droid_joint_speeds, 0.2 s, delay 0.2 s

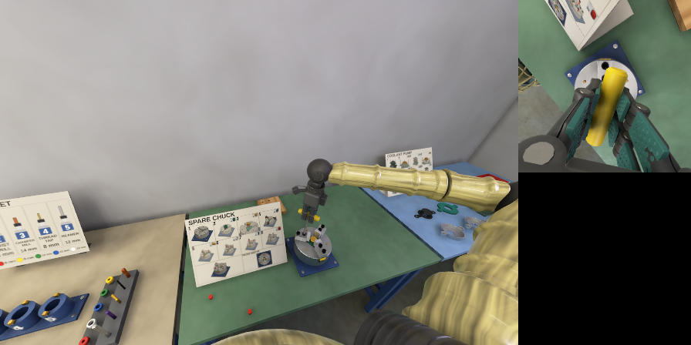R joints 130 85 44 129 90 84 10, 514 -434 260, -1 1 -100, 55 -84 -1, 20. Torso joints 788. Base. Camera 131 -36 835, 76 -33 -57, -40 -92 0

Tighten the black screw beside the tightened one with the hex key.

[0.03, 0.01, -0.03, 0.02, -0.01, -0.01, 1.97, 1.00, 0.000, 0.000, 0.000, 0.00]
